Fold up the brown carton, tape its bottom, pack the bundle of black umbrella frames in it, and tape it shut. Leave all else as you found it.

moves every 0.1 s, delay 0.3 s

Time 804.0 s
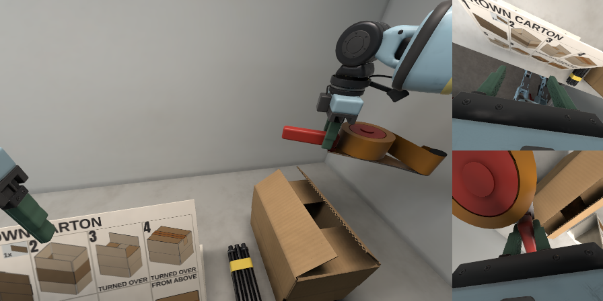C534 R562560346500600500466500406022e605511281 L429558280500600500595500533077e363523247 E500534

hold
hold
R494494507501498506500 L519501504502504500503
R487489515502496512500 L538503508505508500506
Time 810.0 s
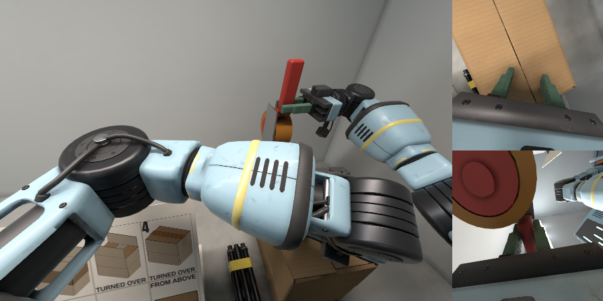C534 R533539359402500480520507402022e594558296 L550591303520589540589500455050e464539297 E500534

R505522500498501500500
R504521500498501500500
R503520500498501500500 L500505500500500500504
R503520501498501500500 L500506500
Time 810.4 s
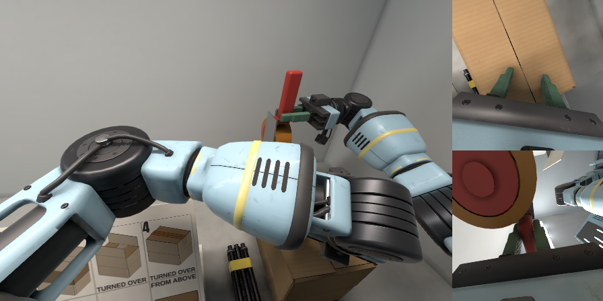C534 R534546359402500481519505402022e595563295 L550591303520590540590500455052e464539297 E500534

R504519502498501500500
R503511501
R500503500
hold
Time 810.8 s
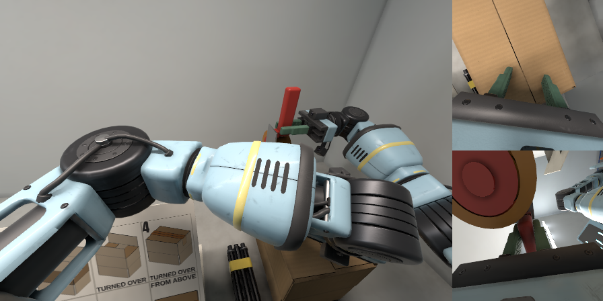C534 R535555359402500482518501402022e596568293 L550591303520589540589500455056e464539297 E500534

hold
R501499498
R501499496
R501500495
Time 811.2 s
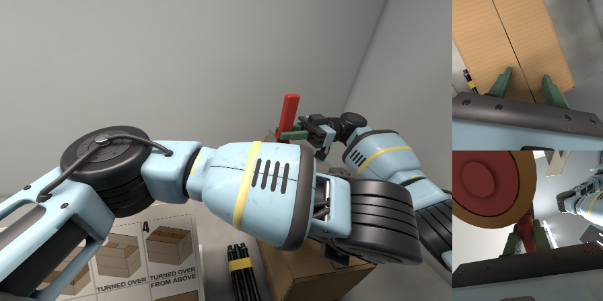C534 R536559359401500483517500401022e596570293 L550591303520589540589500455056e464539297 E500534

R502500495
R502500495
R501500495
hold
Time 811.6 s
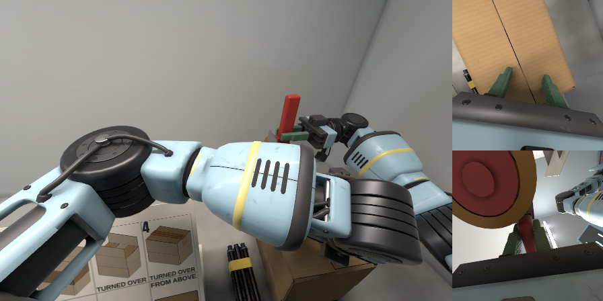C534 R536559358401500483517500401022e598571291 L550591303520589540589500455056e464539297 E500534

R501499499
R501495499
R501491499
R501489499
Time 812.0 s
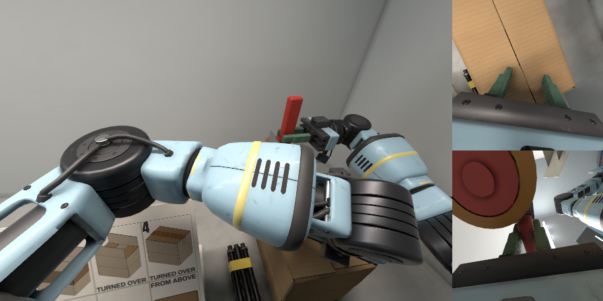C534 R536559356401500483517503401022e600573290 L550591303520589540589500455056e464539297 E500534

R501489499
R501489499
R501489499
R500489499
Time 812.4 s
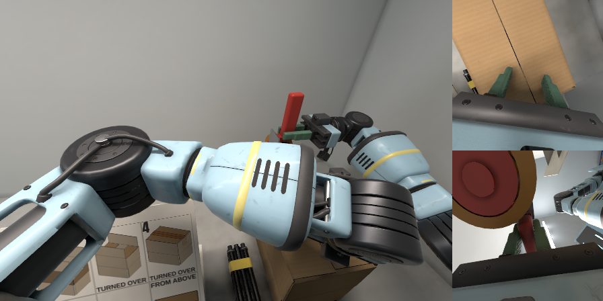C534 R536556356401500483517503401022e600571290 L550591303520589540589500455056e464539297 E500534

R500489499
R500493499
hold
hold
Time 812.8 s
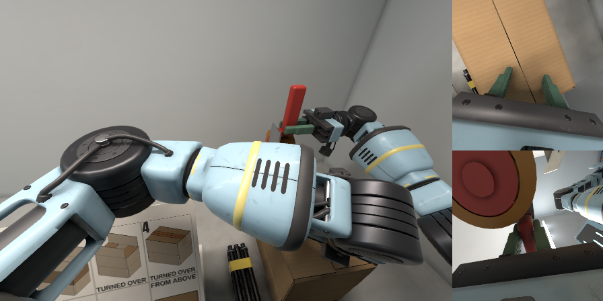C534 R537552356401500483517503401022e600570291 L550591303520589540589500455056e464539296 E500534

R500496498
R500493497498499500500
R501491497
R501491497498500500500
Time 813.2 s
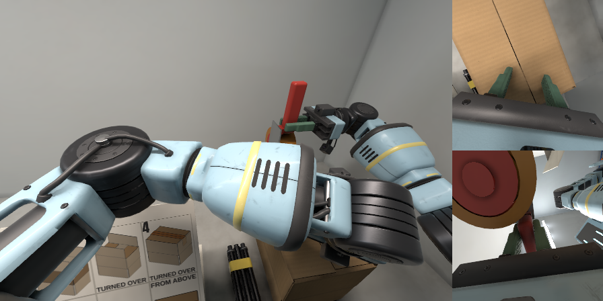C534 R537550356401500483517503401022e600569291 L550591303520589540589500455056e464539296 E500534

R502490493500500500500
R502490489501500500500
R503492484502500500500
R503495480503500501500
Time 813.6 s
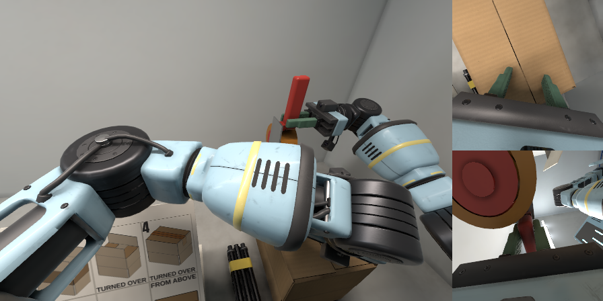C534 R537546355401500483517505402022e601568291 L550591303520589540589500455056e464539296 E500534

R504498478504501501500
R505499475504501501500
R505500475503500500500
R504502476502499500500
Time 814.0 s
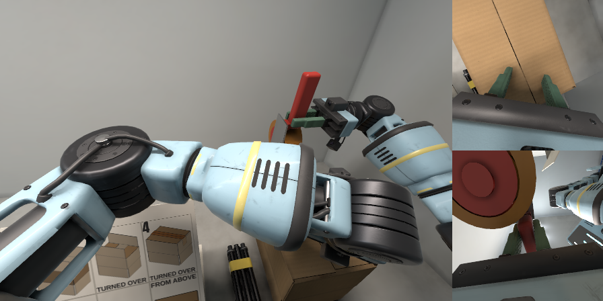C534 R538543348401500484516515402022e606571287 L550591303520589540589500455056e464539297 E500534

R504504479502500500500
R504504480504500500500
R504504481505500500500
R504505482504499500500
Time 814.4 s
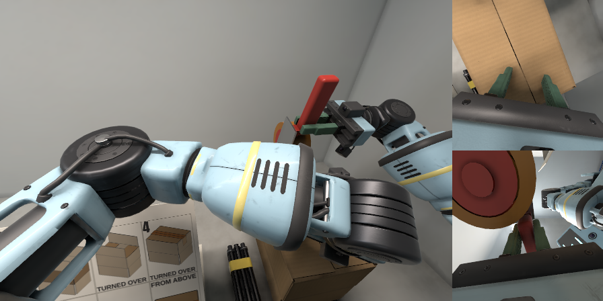C534 R539542337401500485515524404022e613575280 L550591303520589540589500455056e464539297 E500534

R503504489502499500500
hold
hold
R500503501
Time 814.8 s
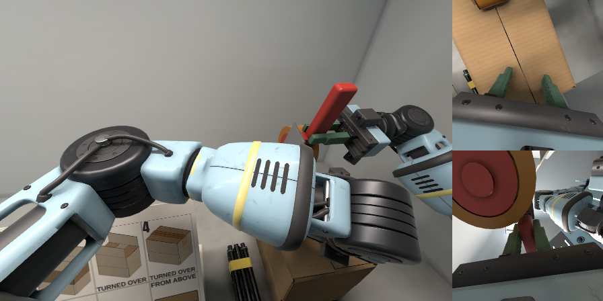C534 R541542329401500485514532406022e619578274 L550591303520589540589500455056e464539297 E500534

hold
R500503502 L499506501 B499500500
R500503504 L499506503 B498500500
R499503505 L499506504 B496499500
R499503507 L499506506 B495499500
R499503508 L499506507 B493499500
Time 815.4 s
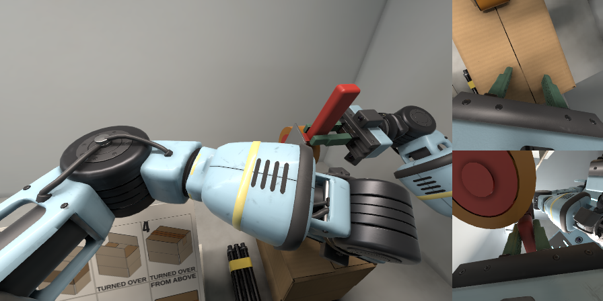C534 R541542329401500484515532406022e619578273 L550591303520589540589500455056e464539297 E500534

R499503510 L498506509 B492498500
R498503511 L497506510 B491498500
R498503512 L498506512 B489498500
R498503513 L497506513 B488498500
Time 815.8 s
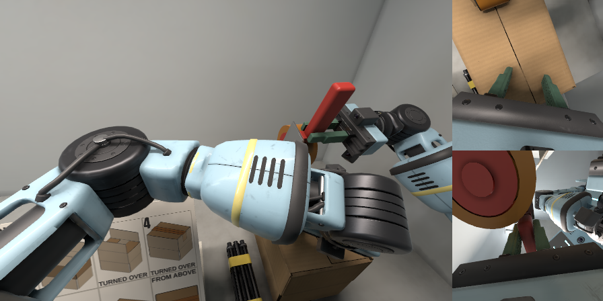C534 R541542332401500484515532406022e617578276 L550591306520589540589500455056e463539297 E500534

R498503514 L497506514 B487498500
R497503516e493494508 L497506515 B487497500
R497503516 L497506515 B486497500
R498503517 L497506516 B485497501
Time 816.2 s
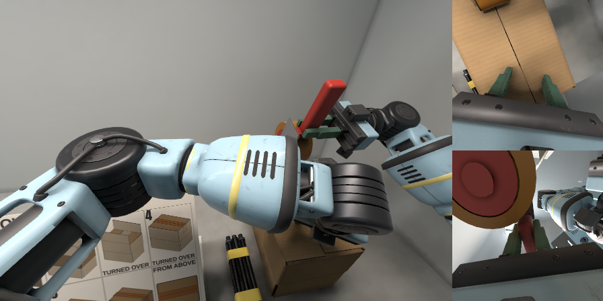C534 R540542337401500484515532406022e614577279 L549591311520589540589500455056e461540298 E500534

R497503517 L497506517 B484497501
R496504517 L496506517499499501500 B484497500
R497503518 L496506517 B484497500
R497503518 L497506517 B484497500
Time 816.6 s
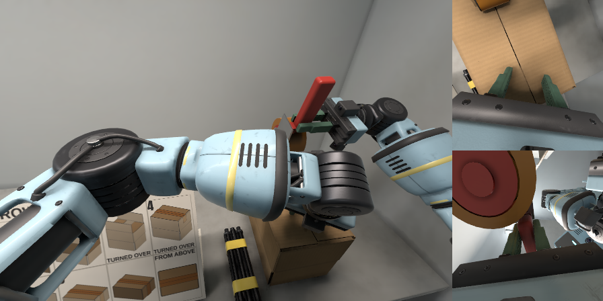C534 R538542343401500484515532406022e610574284 L548591317520589540589500455056e459540299 E500534

R497503518 L497506517 B484497500
R497504517 L497506517e498501500 B485497500
R497503517 L497506516 B485497500
R497503517 L497506516 B485497500
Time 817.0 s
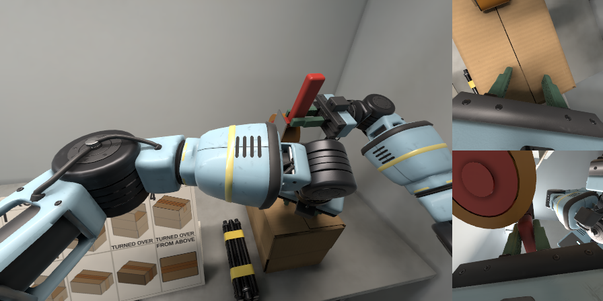C534 R537542350401500484515532406022e605571289 L546591324520589540589500455056e458541300 E500534

R497504516 L497506515 B486498500
R497504514 L497506514 B487498500
R497503514 L497506513 B488498500
R497503513 L497506512 B489498500
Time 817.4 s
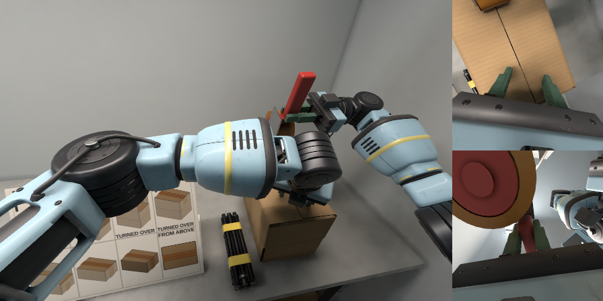C534 R536543357401500484515532406022e598567293 L545592331520589540589500455056e458542300 E500534

R498503512 L498506511 B490498500
R498503510 L498506510 B491498500
R499503508 L498506508 B493498500
R499503507 L499506506 B494499500
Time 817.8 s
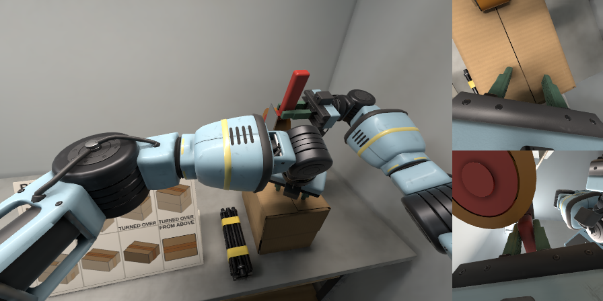C534 R535543362401500484515532406022e592563297 L544592336520589540590500455056e457543300 E500534

R499503506 L499506505 B496499500
R499504504 L499506503 B497500500
L500506502
R500503502
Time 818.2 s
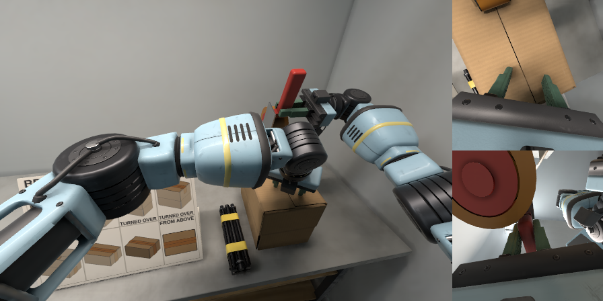C534 R534543365401500484515532406022e588559298 L543592339520589540590500455056e457543299 E500534

hold
hold
hold
R502500494500500500500 L500501501500500500500
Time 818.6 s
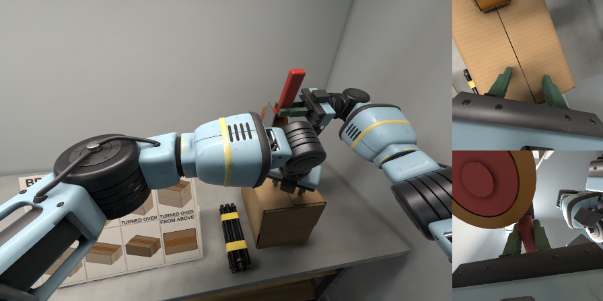C534 R534543366401500484515532406022e587557299 L543592340520589540590500455056e458543299 E500534

R503500488
R504500485
R503500483 L500501501
R502500484
R502500486 L500500501
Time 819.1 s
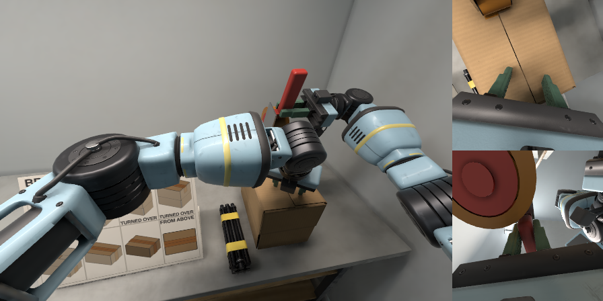C534 R534543363401500485515532406022e591561296 L543591339520589540589500455056e457543299 E500534

R501501491 L499496500500501500500
L498491499500503500500
L496490499500506500500
L495492500500508500503
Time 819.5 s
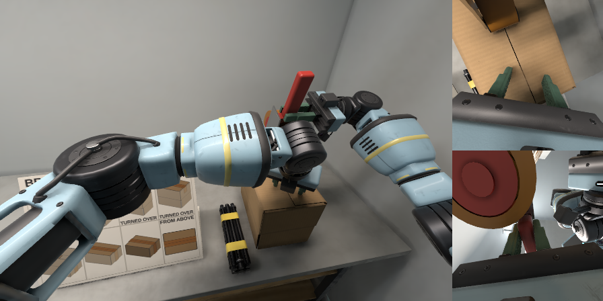C534 R535543356401500485515531406022e598568292 L543591340520589540590500455056e457543299 E500534

L492495502501511500500
R500501500 L489498503501514500500
L487500503500515500500
L488500503500516499504
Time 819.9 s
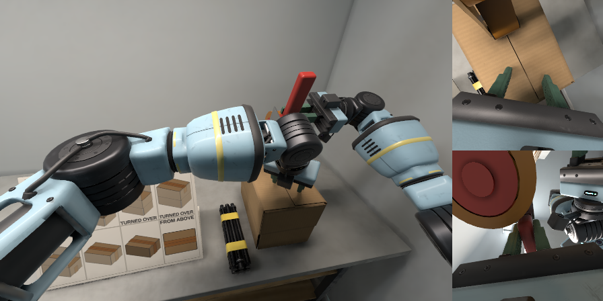C534 R536543355401500485515532406022e599568292 L542588339523589538586500448059e454542300 E500534

L488500502501516499500
L487501502501515500503
L487501502500515500500e482502501
L487501502500516500500
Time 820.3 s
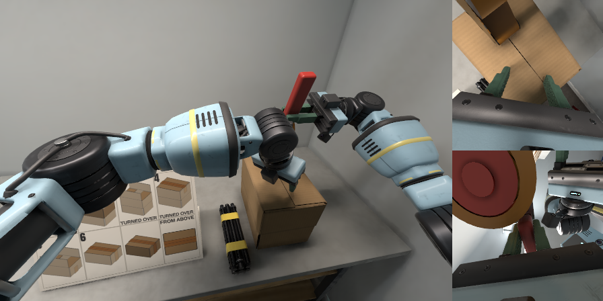C534 R536543355401500484515532406022e599568292 L537587341532589533572501430063e445543301 E500534

L486500503501516500500
L487500503501515500504
L489500504500514500500
L491501505500513500500
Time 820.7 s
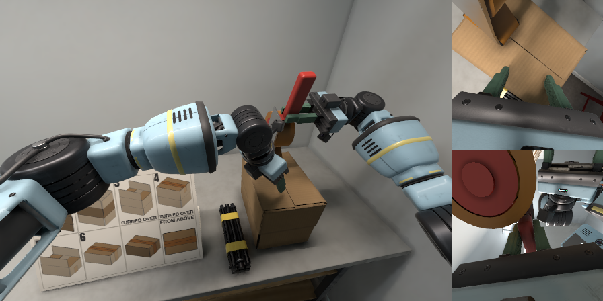C534 R536543355401500484515532406022e599568292 L531587341539588526553501415066e437545302 E500534

L494503506501512500500
L497505506501510500500
L498504507500509500500
L499504507500509500500
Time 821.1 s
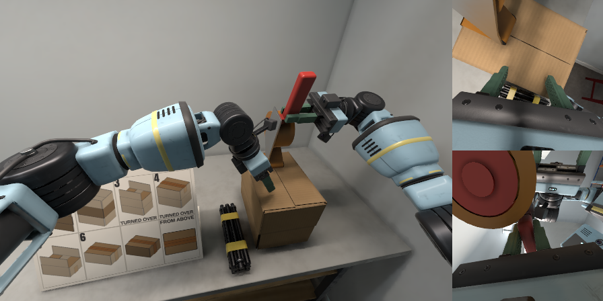C534 R536543355401500484515532406022e599568292 L526587343544588517533502406070e432548301 E500534

L499505505500507500500
L499506503
L500505502500501500500
L501504501
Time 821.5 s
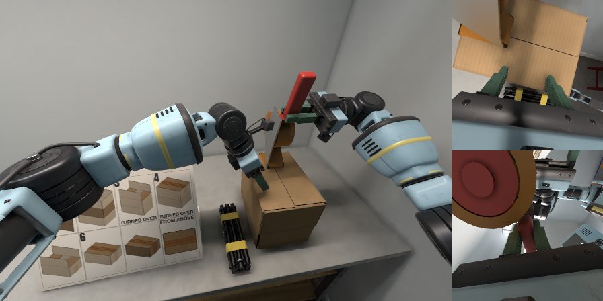C534 R536543355401500484515532406022e599568292 L525589346546588511518503402070e433550301 E500534

L501503500
hold
hold
R502501491502500501500 L499500500
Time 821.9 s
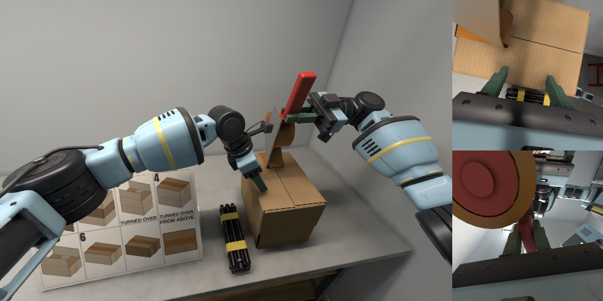C534 R536543355401500484515532406022e599568292 L525591347547588509515503401070e434552301 E500534

R504501481504500501500 L499499500
R505501474505500501500
R504502472506500501500
R504503472507500501500e521512480
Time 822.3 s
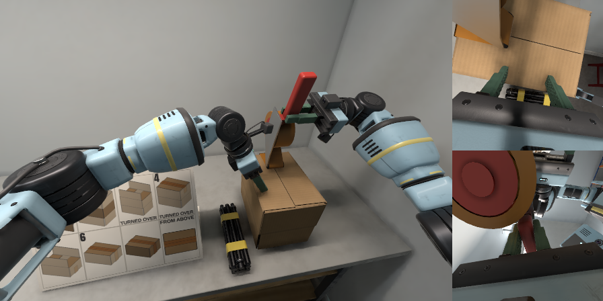C534 R536543353401500484515533407022e600570290 L525591347547588509515503401070e434552301 E500534

R504504472507499501500
R505504472507499501500
R504504472507500501500
R504505472507500501500
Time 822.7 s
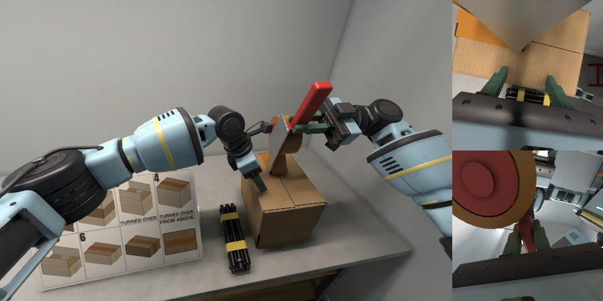C534 R538544342401500485514542410022e609577282 L524591347547588510515503401070e433552301 E500534

R504506473507499501500
R505507471507499501500
R505508469508500501500
R505508469508500501500
